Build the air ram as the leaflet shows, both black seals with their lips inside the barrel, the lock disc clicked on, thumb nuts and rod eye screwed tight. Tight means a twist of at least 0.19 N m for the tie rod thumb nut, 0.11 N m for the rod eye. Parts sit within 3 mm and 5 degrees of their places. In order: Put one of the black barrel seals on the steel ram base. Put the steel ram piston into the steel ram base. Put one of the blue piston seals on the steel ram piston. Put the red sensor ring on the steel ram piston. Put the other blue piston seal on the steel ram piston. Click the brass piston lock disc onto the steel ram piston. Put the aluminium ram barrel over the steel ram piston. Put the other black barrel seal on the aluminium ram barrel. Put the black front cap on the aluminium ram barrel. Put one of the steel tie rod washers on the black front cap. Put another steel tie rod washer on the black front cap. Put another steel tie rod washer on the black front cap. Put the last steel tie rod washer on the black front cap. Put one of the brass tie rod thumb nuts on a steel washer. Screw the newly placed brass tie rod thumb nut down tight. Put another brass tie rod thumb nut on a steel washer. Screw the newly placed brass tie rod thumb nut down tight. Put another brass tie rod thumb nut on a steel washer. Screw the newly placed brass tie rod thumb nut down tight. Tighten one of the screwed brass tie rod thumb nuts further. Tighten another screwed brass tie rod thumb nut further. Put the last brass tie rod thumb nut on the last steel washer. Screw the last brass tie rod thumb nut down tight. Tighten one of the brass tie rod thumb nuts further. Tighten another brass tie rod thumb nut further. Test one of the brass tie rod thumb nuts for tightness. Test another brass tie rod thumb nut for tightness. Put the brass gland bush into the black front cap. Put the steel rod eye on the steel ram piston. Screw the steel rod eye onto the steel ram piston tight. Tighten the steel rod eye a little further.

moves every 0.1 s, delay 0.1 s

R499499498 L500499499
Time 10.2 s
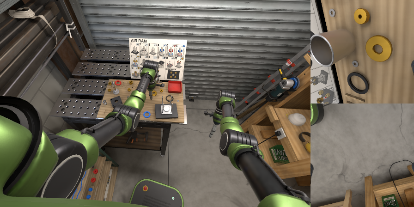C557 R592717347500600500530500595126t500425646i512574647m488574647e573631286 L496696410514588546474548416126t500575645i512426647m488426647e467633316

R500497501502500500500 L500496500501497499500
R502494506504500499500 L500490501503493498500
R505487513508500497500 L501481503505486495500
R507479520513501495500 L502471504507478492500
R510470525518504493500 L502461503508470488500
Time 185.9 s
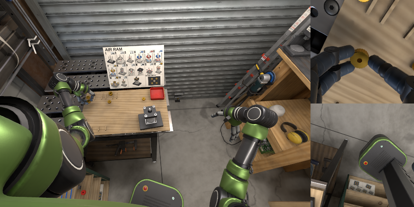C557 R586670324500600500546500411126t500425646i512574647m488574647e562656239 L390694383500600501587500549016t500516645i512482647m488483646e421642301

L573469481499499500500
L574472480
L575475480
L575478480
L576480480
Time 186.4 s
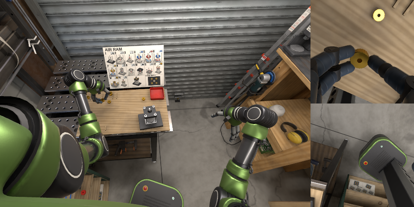C557 R586670324500600500546500411126t500425646i512574647m488574647e562656239 L420681376499600501587501550015t500515645i512482646m488484646e435651290

L576481480
L576482480
L576484480
L576486480
L573488480
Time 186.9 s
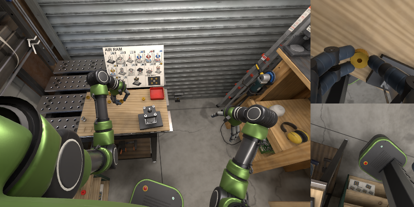C557 R586670324500600500546500411126t500425646i512574647m488574647e561656240 L452673367499600500587501550015t500515645i512482646m488484646e446654281

L566492482
L556495485
L541499488
L527502492
L514503495
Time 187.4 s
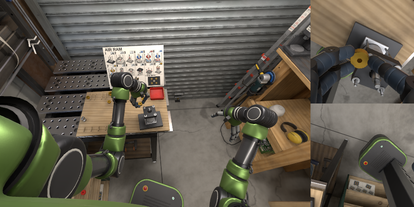C557 R586670324500600500546500411126t500425646i512574647m488574647e561656240 L479670361499600500587501550015t500515645i512482646m488484646e452655277

hold
hold
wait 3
L499499499
L498500499
hold
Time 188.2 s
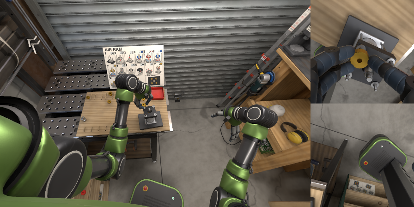C557 R586670324500600500546500411126t500425646i512574647m488574647e561656240 L483671360500600500587500550015t500515645i512482646m488484646e452656276

hold
hold
hold
L501501499499500501500
L502503499
L502505500499500501500
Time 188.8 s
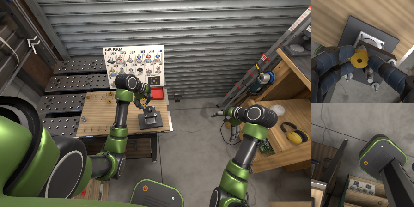C557 R586670324500600500546500411126t500425646i512574647m488574647e561656240 L482671360499600500587501550015t500515645i512482646m488484646e452656276

L501506500
L500506499
L499506498
L499506498
L499505499
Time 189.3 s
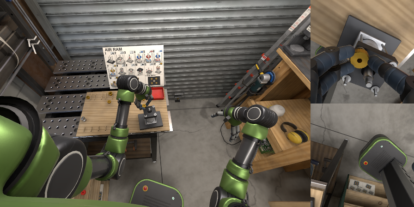C557 R586670324500600500546500411126t500425646i512574647m488574647e561656240 L483674360498600499587502550015t500515645i512482646m488484646e452656275

L500504499
hold
L500499499
hold
hold
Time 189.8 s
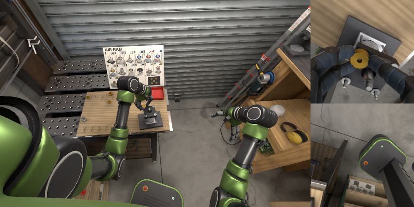C557 R586670324500600500546500411126t500425646i512574647m488574647e561656240 L483675360498600499587502550015t500515645i512482646m488484646e452656275

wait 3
Lt500497499i500504499m500503499
Lt500499500i500501500m500501500
Lt500501500i500499500m500498500
Lt500503500i500497500m500497500
Lt500504500i500496500m500496500
Lt500506500i500495500m500495500
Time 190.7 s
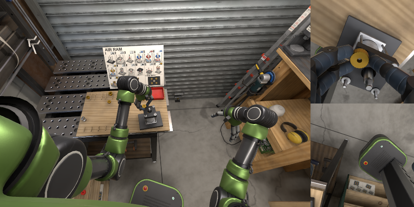C557 R586670324500600500546500411126t500425646i512574647m488574647e561656240 L483675360498600499587502550020t500518645i512480646m488481646e452656275

Lt500505500i500497500
Li500499500
L499498498i500501500
L499495499t500501500
L499491499
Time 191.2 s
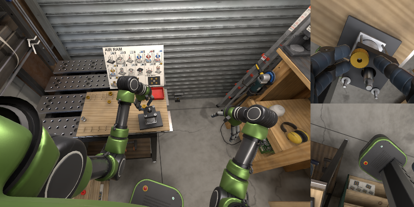C557 R586670324500600500546500411126t500425646i512574647m488574647e561656240 L483674360498600499587502550029t500523645i512477647m488477646e452656275

L500486499
L500483499
L500484499
L500488499
hold
